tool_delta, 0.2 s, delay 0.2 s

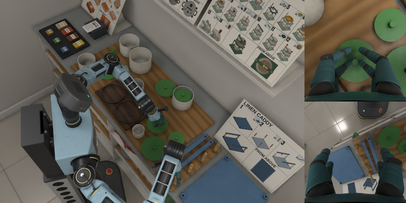R 126 1217 445, 0 100 0, -25 0 97, 112, tips 19 -66 131, 19 66 131, -19 66 131, -19 -66 131. L 101 1446 826, 40 91 2, 5 0 -100, 15, tips 19 15 131, 19 -16 131, -19 -16 131, -19 16 131. Base. Camera 1492, 3 83 55, 100 -4 0

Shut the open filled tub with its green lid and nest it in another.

R500500500r500500500 L499500501500500500491t500494500i500504500m500505500r500494500 B500500500
